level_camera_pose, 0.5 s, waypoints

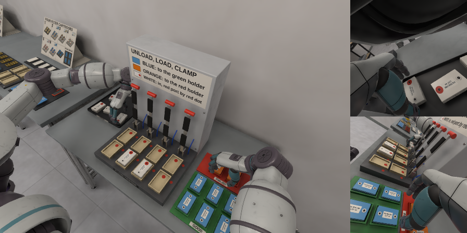R 233 699 362, 0 100 0, -66 0 75, 63, tips 21 16 153, 30 99 155, 5 100 155. L -289 784 784, 0 100 0, 37 0 93, 89, tips 22 -3 153, 30 -113 155, 6 -113 154. Base. Camera 795, 4 70 71, 100 -6 0
R558675340500600500434500575063t500500500i500500500m500500500 L428696446500600500537500593089t500500500i500500500m500500500 B500500500

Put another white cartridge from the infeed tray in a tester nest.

R558675341500600500434500575063t500498500 L429700447500600500536500593082t500495500i500505500m500505500
